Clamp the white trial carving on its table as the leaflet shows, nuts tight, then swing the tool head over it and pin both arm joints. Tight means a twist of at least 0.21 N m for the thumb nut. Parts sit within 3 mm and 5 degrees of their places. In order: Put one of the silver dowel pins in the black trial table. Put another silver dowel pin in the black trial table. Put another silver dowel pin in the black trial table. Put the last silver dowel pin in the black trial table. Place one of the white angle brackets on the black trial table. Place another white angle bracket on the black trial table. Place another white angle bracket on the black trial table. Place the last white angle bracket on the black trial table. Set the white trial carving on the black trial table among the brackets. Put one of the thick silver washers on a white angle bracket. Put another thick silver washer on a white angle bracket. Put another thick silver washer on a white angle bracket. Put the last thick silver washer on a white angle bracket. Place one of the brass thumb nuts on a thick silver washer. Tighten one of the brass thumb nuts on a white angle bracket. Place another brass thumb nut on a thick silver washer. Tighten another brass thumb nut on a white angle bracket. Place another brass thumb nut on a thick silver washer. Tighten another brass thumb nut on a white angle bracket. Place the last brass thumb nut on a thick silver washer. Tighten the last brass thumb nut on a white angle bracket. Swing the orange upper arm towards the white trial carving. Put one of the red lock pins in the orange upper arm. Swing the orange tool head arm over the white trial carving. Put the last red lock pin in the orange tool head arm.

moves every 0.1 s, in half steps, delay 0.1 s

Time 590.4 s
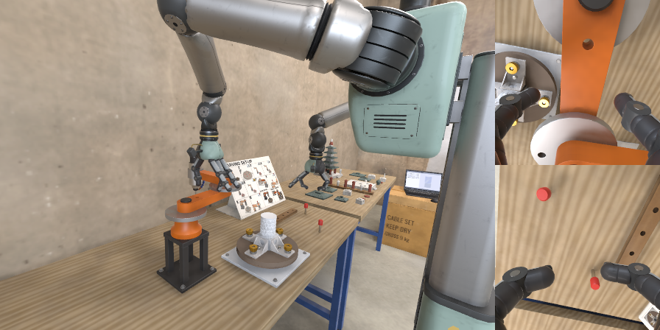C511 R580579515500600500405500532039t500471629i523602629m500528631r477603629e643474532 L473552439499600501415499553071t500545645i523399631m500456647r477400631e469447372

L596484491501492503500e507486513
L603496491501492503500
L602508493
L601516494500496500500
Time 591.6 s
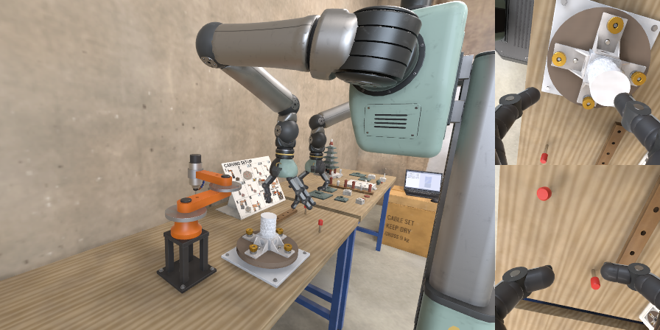C511 R580579515500600500405500532039t500471629i523602629m500528631r477603629e643473532 L535570438498600497413500550071t500545645i523399631m500456647r477400631e482460407

L588556505501502498500
L586554502
L581550499503500499500e557552554
L574544498505500498500e551542544
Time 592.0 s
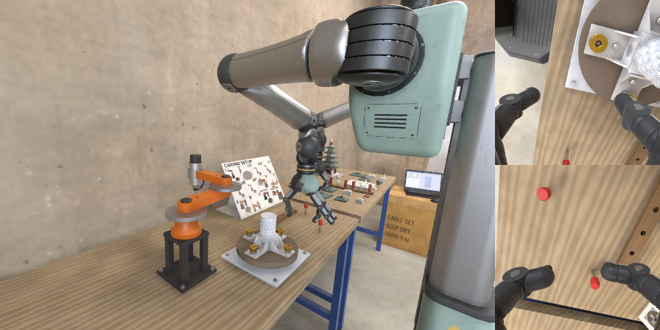C511 R580579515500600500405500532039t500471629i523602629m500528631r477603629e643474532 L556583439499600497414500551071t500545645i523399631m500456647r477400631e494473421

L561536497
L548530499503498499500
L535520499
L524512497
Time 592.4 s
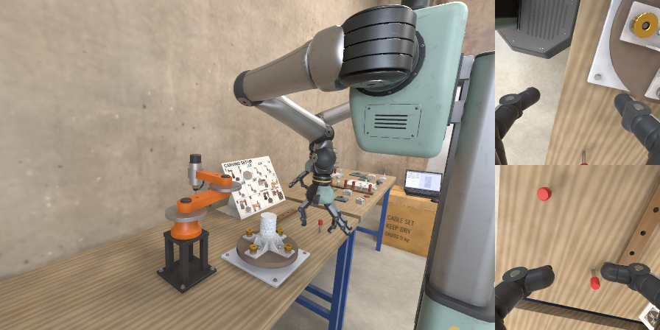C511 R580579515500600500405500532039t500471629i523602629m500528631r477603629e643474532 L565589439499600499413500550071t500545645i523399631m500456647r477400631e503480427

L514504496
hold
hold
hold
hold
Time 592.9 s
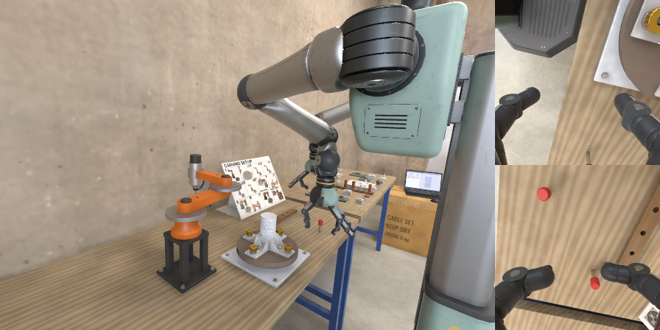C511 R580579515500600500405500532039t500471629i523602629m500528631r477603629e643474532 L566590439499600499413500550071t500545645i523399631m500456647r477400631e504481428

L499500497
hold
L499500497
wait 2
B501499500
B507492500
B516481500
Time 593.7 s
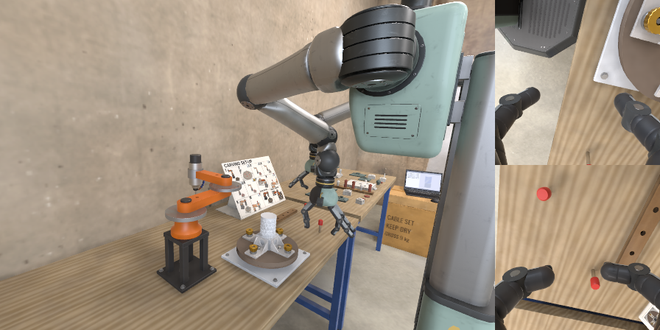C511 R580579515500600500405500532039t500471629i523602629m500528631r477603629e643474533 L566590439499600499413500550071t500545645i523399631m500456647r477400631e504481429

B526470500
L500502509500500500500 B532462500
R502504508498500499500 B535458500
B534460501
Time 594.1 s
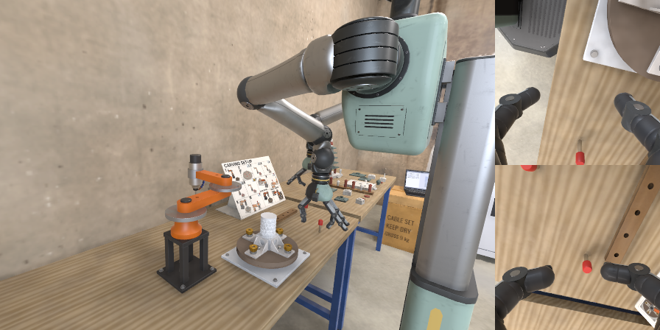C511 R580579533500600500405500532039t500471629i523602629m500528631r477603629e642474553 L565590457500600500413500550071t500545645i523399631m500456647r477400631e503481449

R501496494 B528467501
B519478500
B508490500
hold
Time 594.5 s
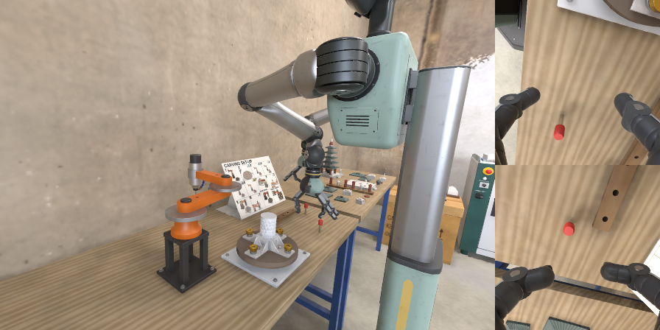C511 R579579551500600499405501531039t500471629i523602629m500528631r477603629e642473567 L566590475499600499413500550071t500545645i523399631m500456647r477400631e503481463

hold
L501498498
hold
hold
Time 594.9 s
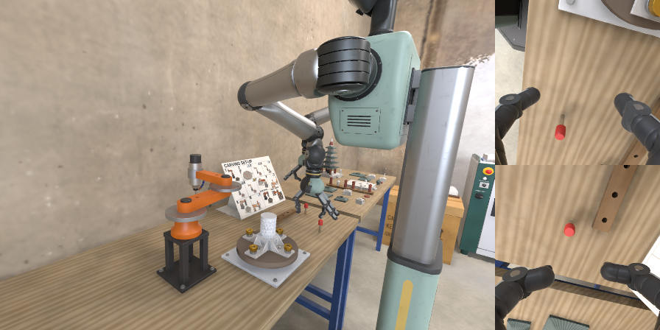C511 R579578549500600500405500531039t500471629i523602629m500528631r477603629e642474567 L566589472499600500413499550071t500545645i523399631m500456647r477400631e503481462

hold
hold
hold
hold
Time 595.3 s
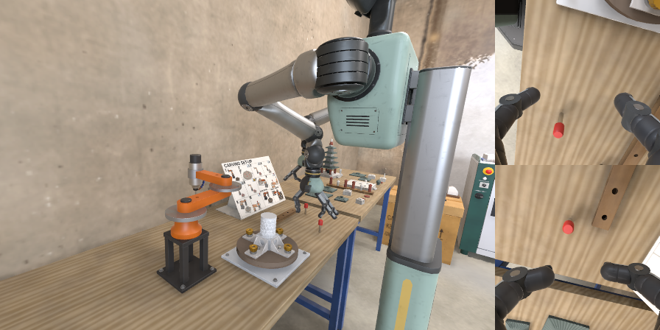C511 R580579550500600500405501531039t500471629i523602629m500528631r477603629e642474567 L566590474499600500413500550071t500545645i523399631m500456647r477400631e503481462

L502484496t500499500i500498498m500501500r500498498
L504472502503500499500t500495500m500505500
L515472515506500497500t500492500m500508500
L528480532510500494500t500489500m500511500
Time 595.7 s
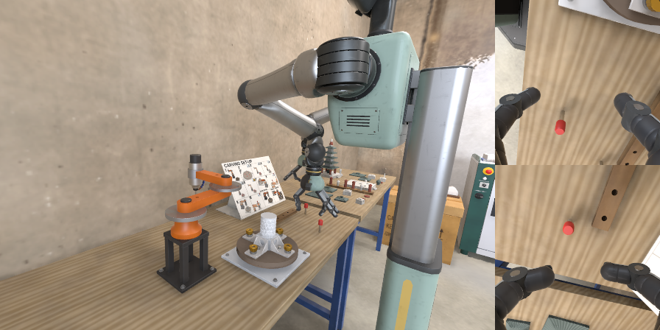C511 R579579550500600500405500531039t500471629i523602629m500528631r477603629e642474567 L566586474500600501413499550067t500543645i523400631m500458647r477400632e503478462

L545492550514500492500t500488500m500512500
L558502564516500491500t500498499i500498498m500503499e524532511
L563512569516500491500t500493499i500499499m500510498r500499499e523548508
L558520564517500489500t500498500i500498498m500502500r500497497e521560500
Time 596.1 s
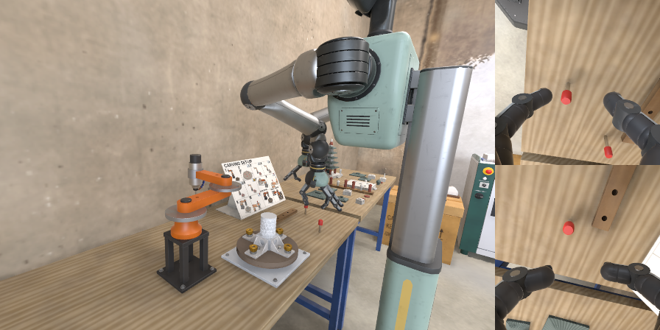C511 R580579550500600500405500531039t500471629i523602629m500528631r477603629e642474567 L579586489507599513413500550047t500534645i523400632m500469646r477401632e508484465

L546538548516500491500t500499500m500501500e514580487
L533556532513500493500t500494499i500498498m500508499r500498498e509596475
L517560514509500496500t500499500i500497497m500501500r500496497e506574476
L507554504t500497500m500503500e507546483
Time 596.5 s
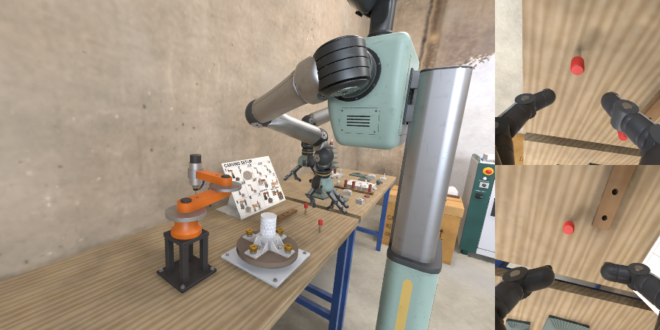C511 R579579550500600500405500531039t500471629i523602629m500528631r477603629e642474567 L586596497512597521413500550037t500530644i523401633m500475646r477401633e511501461

L503540499t500500501m500497501e503532486
L502528496e501528487
L500512496e499518490
Le497506496
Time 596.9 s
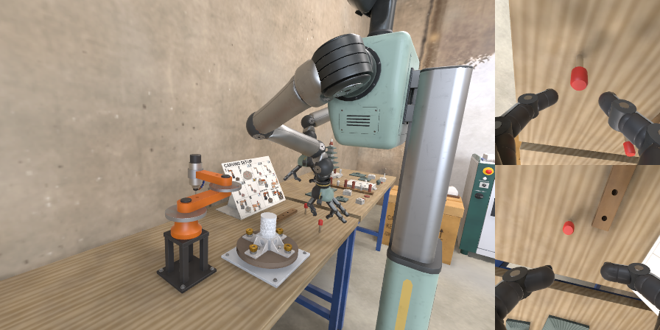C511 R579579550500600500405500531039t500471629i523602629m500528631r477603629e642474567 L587603497512597522413500550039t500530645i523401633m500473646r477398629e511507459

L499498497m500499500
hold
L501500498
L503506499
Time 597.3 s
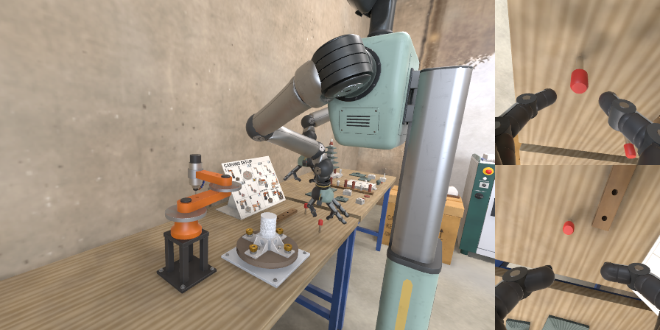C511 R579579550500600500405500531039t500471629i523602629m500528631r477603629e642474567 L587603497512597522413500550040t500530645i523401633m500472647r477397629e511507459

L502514501503500499500
L501522503e502524488
L500526500e503538479
L501520498e504528484
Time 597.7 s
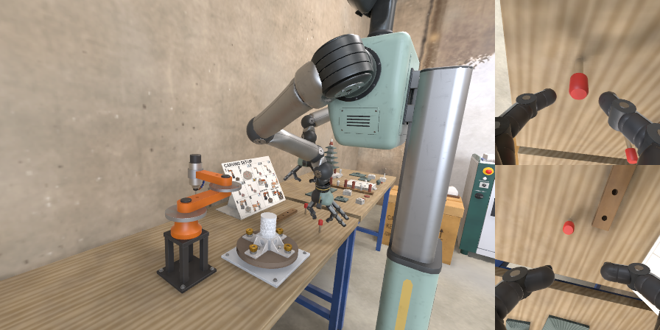C511 R579579550500600500405500531039t500471629i523602629m500528631r477603629e642474567 L587608498513597523413500550040t500530645i523401633m500472647r477397629e512512456

L499514497
hold
hold
hold
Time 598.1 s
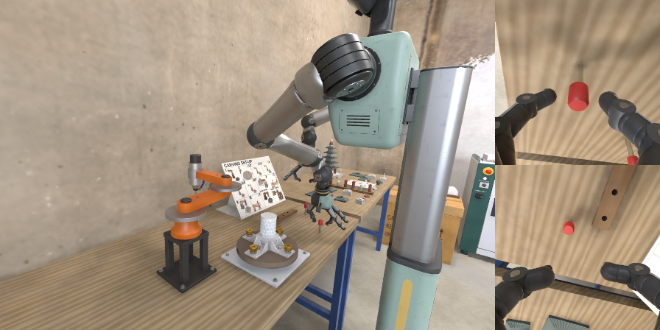C511 R579579550500600500405500531039t500471629i523602629m500528631r477603629e642474567 L587610498513597523413500550040t500530645i523401633m500472647r477397629e512513455

Lt500497500m500502500
Lt500494500m500505500
hold
Lt500494500m500505500
Lt500494500m500505500
Lt500494500m500505500
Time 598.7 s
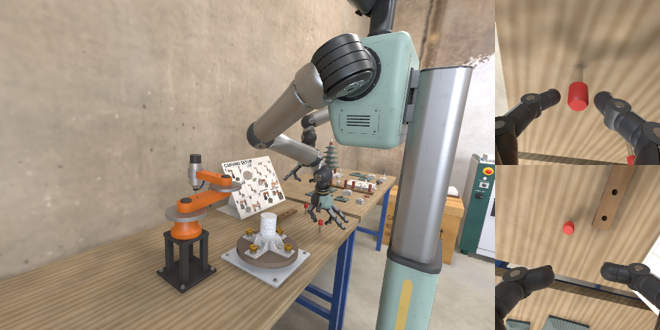C511 R579579550500600500405500531039t500471629i523602629m500528631r477603629e642474567 L587610498513597523413500550029t500524645i523401633m500477646r477397629e512513455

Lt500494500m500505500
Lt500494500m500505500
Lt500494500m500505500
Lt500494500m500505500
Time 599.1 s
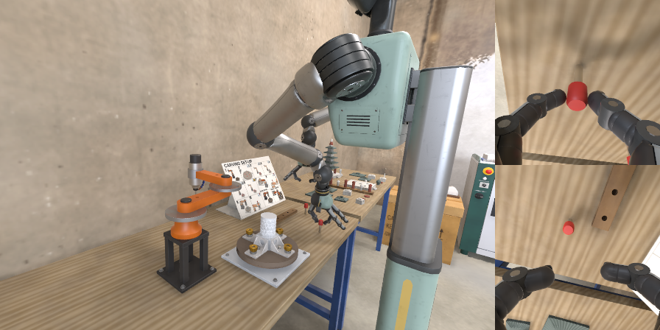C511 R579579550500600500405500531039t500471629i523602629m500528631r477603629e642474567 L587610498513597523413500550018t500518645i523401633m500482647r477397629e512513455

Lt500497498m500505498r500501501
Lt500495497i500499499m500510496r500504504
L501500498t500495497i500503503m500511495r500506505
Lt500493497i500506505m500511496r500507505
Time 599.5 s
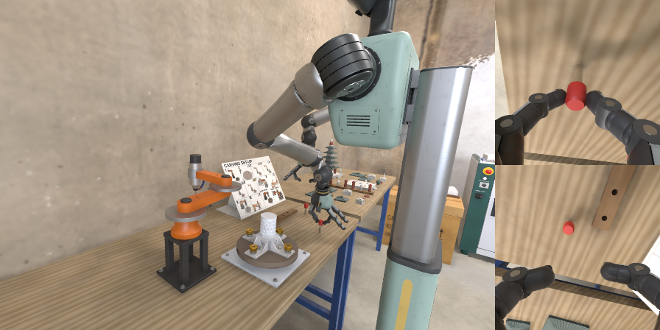C511 R579579550500600500405500531039t500471629i523602629m500528631r477603629e642474567 L587610498513597523413500550015t500517645i523403634m500484646r477400632e512513455

Li500506505r500509507
Lt500492498i500506504
hold
L499496497i500503502r500501501
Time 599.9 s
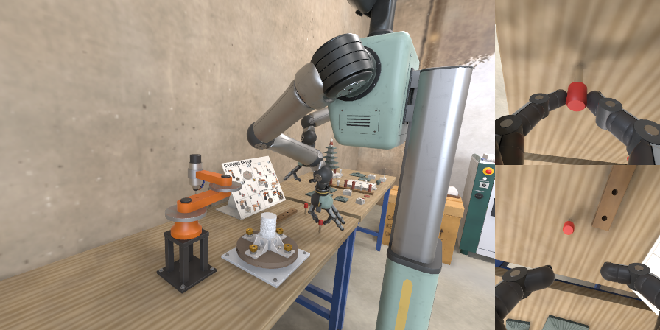C511 R579579550500600500405500531039t500471629i523602629m500528631r477603629e642474567 L587610498513597523413500550015t500516645i523409639m500484646r477410639e512513455

L499482497i500505503
L497464496
L485446490
L470434479i500503502
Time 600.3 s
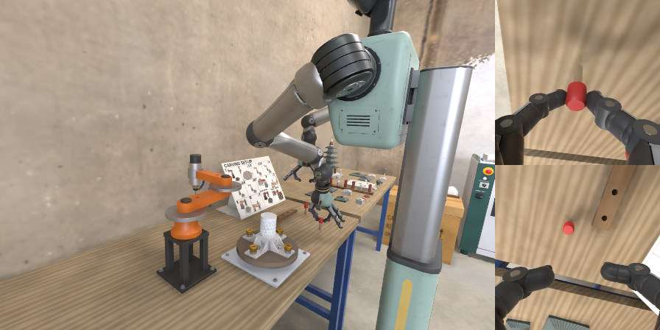C511 R579579550500600500405500531039t500471629i523602629m500528631r477603629e642474567 L587604498513597523413500550015t500516645i523414642m500483646r477411640e509510455

L451428468
L434430462
L426436457
L424440456t500493497i500499499
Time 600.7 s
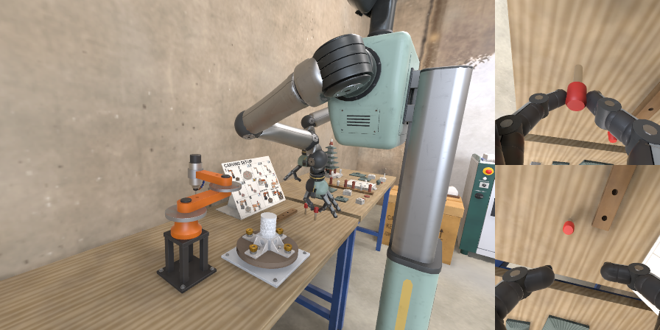C511 R579579550500600500405500531039t500471629i523602629m500528631r477603629e642474567 L575590491513596523413500550015t500516645i523416643m500483646r477411640e495501449

L421444456
L420446454e431448439
L420448454i500502501
L419448456
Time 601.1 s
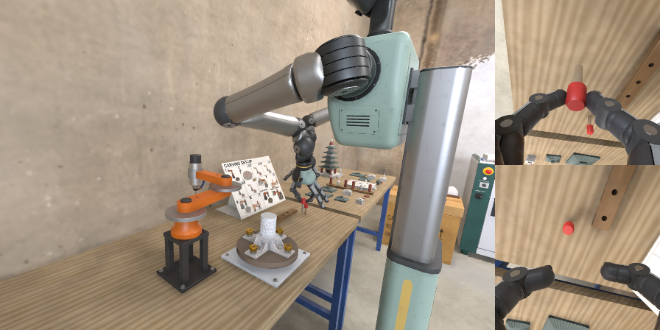C511 R579579550500600500405500531039t500471629i523602629m500528631r477603629e642474567 L557577482513596523413499550015t500516645i523415642m500483646r477411640e480491436

L420450454
L421448452
L423448453
L424450456
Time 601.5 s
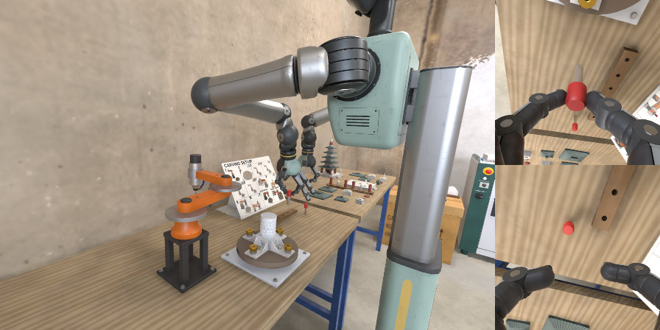C511 R579579550500600500405500531039t500471629i523602629m500528631r477603629e642474567 L540566473513596523413500550015t500516645i523417643m500483646r477411640e469481415

L422448455
L422446455e484452393
L420446454e490452394
L419448456
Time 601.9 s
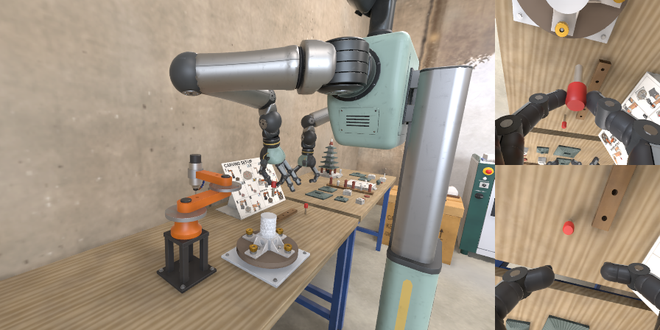C511 R579579550500600500405500531039t500471629i523602629m500528631r477603629e642473567 L523555463513596523413499550015t500516645i523418644m500483646r477411640e464471391

L419448453
L420450451
L419452453497500501500
L417452452
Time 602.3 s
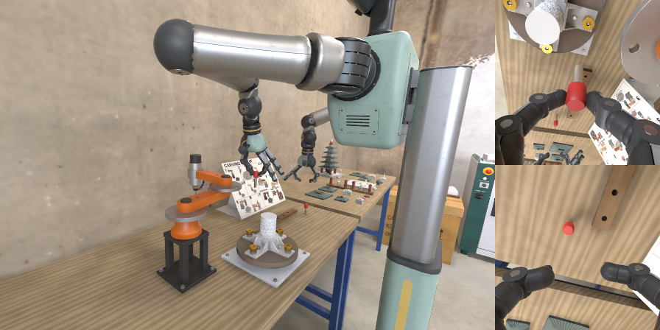C511 R579579550500600500405500531039t500471629i523602629m500528631r477603629e642474567 L505544453513596523413500550015t500516645i523418644m500483646r477411640e467465368

L416454454e525478429
L416456454e526472437
L412460452e526474448
L413466450e524476456
